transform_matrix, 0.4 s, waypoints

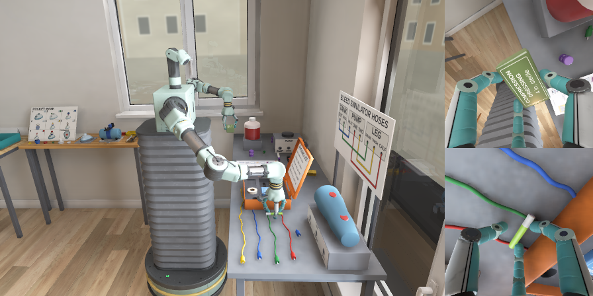R 527 -347 20, 0 11 -99, -2 99 11, 44, tips 0 -30 147, 26 15 147, -26 15 147. L 285 487 206, 0 0 -100, 100 9 0, 66, tips 0 47 147, 32 -20 146, -32 -21 146. Base. Camera 360 -1591 828, -6 93 -35, 100 5 -3
right matrix: -1.000 -0.016 0.001 0.527 -0.016 0.994 0.112 -0.347 -0.003 0.112 -0.994 0.020; gripper: 0.044; thumb: 0.000 -0.030 0.147; index: 0.026 0.015 0.147; middle: -0.026 0.015 0.147
left matrix: -0.088 0.996 -0.003 0.285 0.996 0.088 0.001 0.487 0.001 -0.003 -1.000 0.206; gripper: 0.066; thumb: 0.000 0.047 0.147; index: 0.032 -0.020 0.146; middle: -0.032 -0.021 0.146
base: 0.000 0.000 0.000

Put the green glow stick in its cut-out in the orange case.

right matrix: -0.999 -0.036 0.004 0.526 -0.036 0.999 0.001 -0.355 -0.004 0.000 -1.000 0.019
left matrix: -0.088 0.996 -0.003 0.285 0.996 0.088 0.000 0.487 0.000 -0.003 -1.000 0.206; gripper: 0.051; thumb: 0.000 0.036 0.146; index: 0.032 -0.014 0.145; middle: -0.031 -0.013 0.145
